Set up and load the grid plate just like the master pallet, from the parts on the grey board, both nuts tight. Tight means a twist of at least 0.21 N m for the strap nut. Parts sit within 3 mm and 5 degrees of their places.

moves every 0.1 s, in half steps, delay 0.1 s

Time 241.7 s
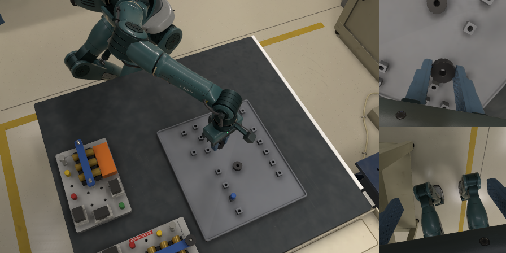C559 R349705475502600499437502577110e323680538 L532736377502600498423500437029e468667413

L422494504501498502500
L421500502501496502500
L419500503
L419498503500498500500e436486521
L418498502500498500500
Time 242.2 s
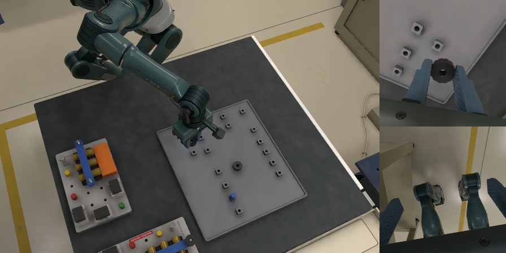C559 R349705475502600499437502577110e323680538 L510734377502600498424500435029e449663416

L418498502501498502500
L417498503501498502500
L418496504500496500500
L419496506
L421496505501498502500
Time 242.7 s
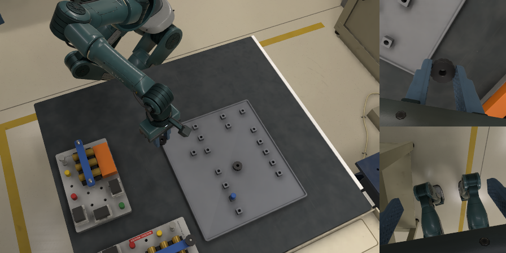C559 R349705475502600499437502577110e323680538 L488734378502600498426500433029e431662423

L421496505501498502500
L421496505
L421496505500496500500
L421496505
L421496505
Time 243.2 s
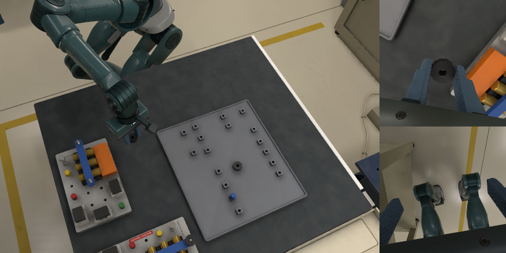C559 R349705475502600499437502577110e323680538 L466733379502600498428500431029e416663432

L421496505500498500500
L419498503
L421496502501498502500
L421496502501496502500e475504532
L422496504500496500500
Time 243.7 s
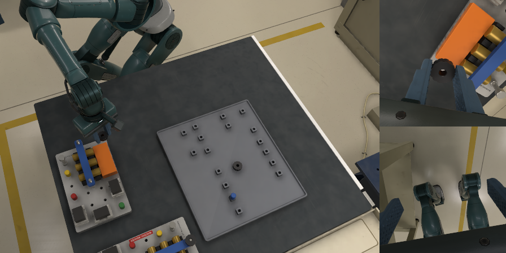C559 R349705475502600499437502577110e323680538 L444732379502600498429500429029e405666442

L424500503500498500500
L438512503
L453524501
L469526500
L483520499
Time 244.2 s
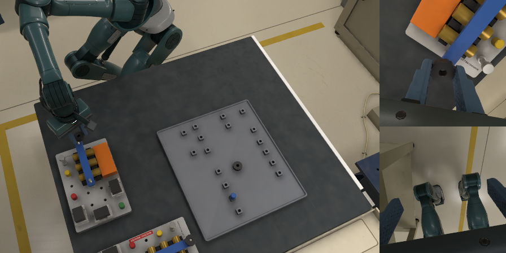C559 R349705475502600499437502577110e323680538 L427735380502600498430500428029e399669448

L492510498
hold
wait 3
L502502499
L502504499
L502506499
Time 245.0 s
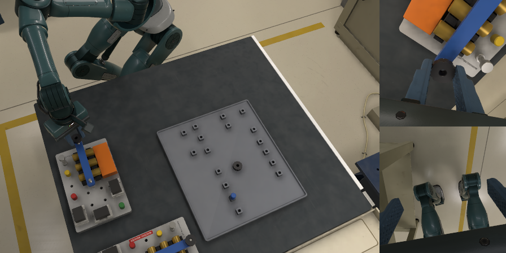C559 R349705475502600499437502577110e323680538 L425737379502600498430500428029e399671448

L500504500
L500504500
L500504500
L500504500
L499502498
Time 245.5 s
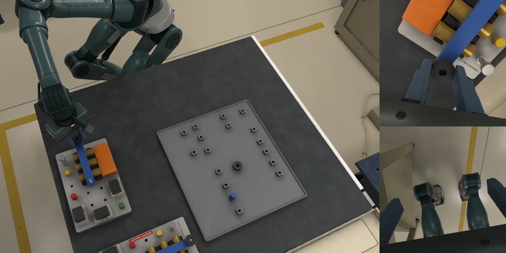C559 R349705475502600499437502577110e323680538 L425738379502600498430500428029e398672448

L499502498
L500504500
L500506500
hold
L500502500
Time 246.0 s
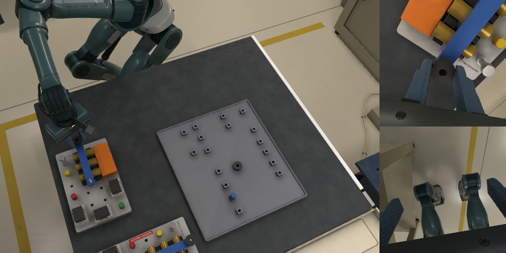C559 R349705475502600499437502577110e323680538 L425739379502600498430500428029e398672448

L500502500
L500502500
hold
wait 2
L500502500
hold
